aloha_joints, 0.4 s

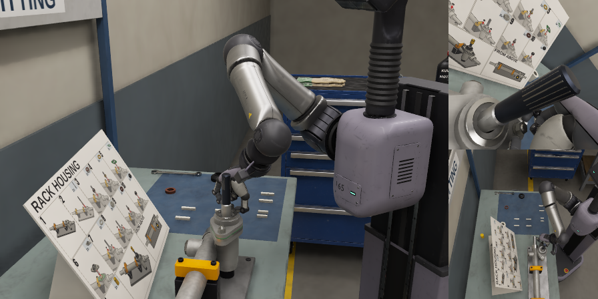R joints 137 18 60 120 -71 -95 153, 383 -54 137, 0 0 -100, 34 -94 0, 14, tips 14 20 90, 14 58 92, 5 36 60, -8 33 54. Torso joints 734. Base. Camera 782 759 572, -41 -86 -31, -90 43 -1
[2.388, 0.322, 1.042, 2.088, -1.236, -1.655, 2.678, 0.18, 0.014, 0.020, 0.090, 0.014, 0.058, 0.092, 0.005, 0.036, 0.060, -0.008, 0.033, 0.054, 0.734, 0.000, 0.000, 0.000]

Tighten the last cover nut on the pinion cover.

[2.415, 0.388, 1.050, 2.195, -1.369, -1.586, 2.508, 0.18, 0.014, 0.020, 0.091, 0.014, 0.057, 0.092, 0.005, 0.036, 0.062, -0.008, 0.033, 0.055, 0.734, 0.000, 0.000, 0.000]
